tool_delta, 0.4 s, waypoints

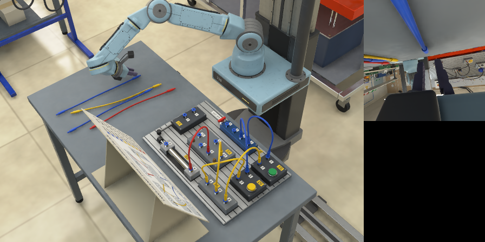R -282 1358 1522, 64 65 42, -55 0 84, 20. Base. Camera 1398, -4 74 67, 100 5 0

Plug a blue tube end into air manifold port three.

R518500519 B500500500
